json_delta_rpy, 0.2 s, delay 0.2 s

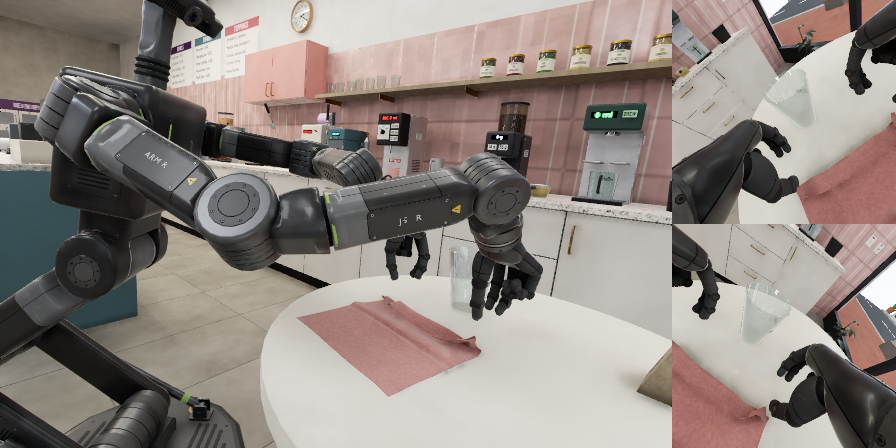R 692 -269 64, -5 8 -100, 80 60 0, 35, tips 15 22 125, 24 72 126, 6 72 125, -10 40 66, -22 39 59. L 597 -109 64, 5 -10 -99, -92 -38 0, 35, tips 15 -22 125, 24 -72 126, 7 -72 125, -10 -40 66, -21 -39 59. Camera 425 -795 279, 4 98 -18, 100 -3 7

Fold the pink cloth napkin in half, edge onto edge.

{"right": {"position": {"x": -8.3, "y": -3.6, "z": -17.3}, "rotation": {"roll": 0.6, "pitch": -0.1, "yaw": 0.0}, "grip": 0.39}, "left": {"position": {"x": -7.2, "y": -6.4, "z": -18.3}, "rotation": {"roll": -0.3, "pitch": -0.5, "yaw": -0.1}, "grip": 0.38}}
